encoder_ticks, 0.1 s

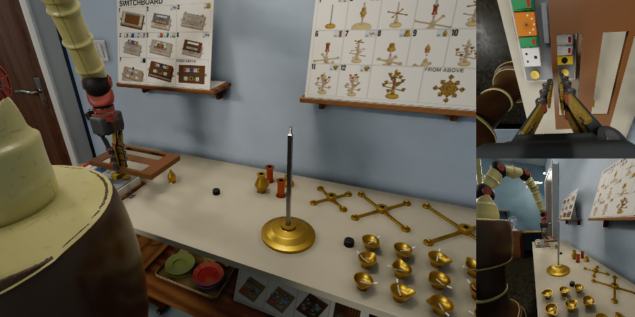R joints -23 29 41 83 -1 27 125, 550 215 117, 0 -1 -100, 98 -19 0, 11. Torso joints 342. Base. Camera -246 -476 593, 85 28 -45, 28 -96 -5
1790,2378,2512,2996,2035,2351,3466,11,342,0,0,2048

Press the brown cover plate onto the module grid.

1724,2376,2513,2998,2046,2346,3516,0,342,0,0,2048
